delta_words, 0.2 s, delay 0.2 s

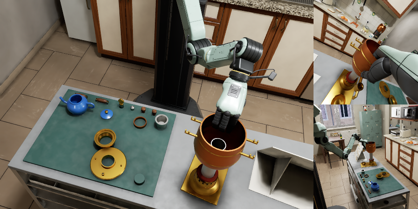R 275 792 562, -3 99 -16, -43 -15 -89, 0, tips 20 45 149, 26 62 151, 6 61 149, -16 66 145. Base. Camera 1093, 3 77 64, 100 -4 0

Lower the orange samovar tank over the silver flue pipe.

R down 21 near 2 tipnear 1t505532486i500483493m500497498r501496498 B500500500
